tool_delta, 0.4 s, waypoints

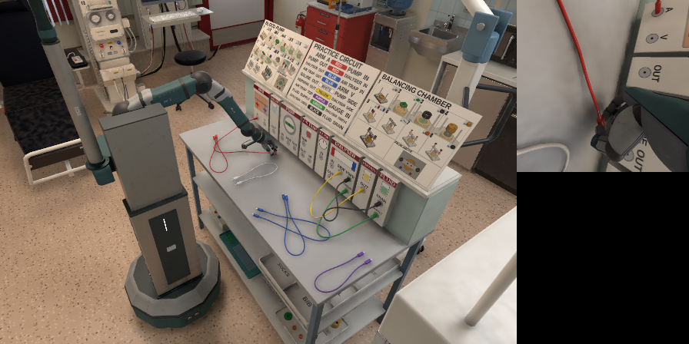R 95 1104 1480, 61 71 -36, 30 21 93, 2, tips 18 34 106, 19 57 108, 7 44 63. Base. Camera 1978, 0 64 77, 100 0 0

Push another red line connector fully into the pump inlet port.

R491502479501490468498t500508496i502491494m500501499 B500500500
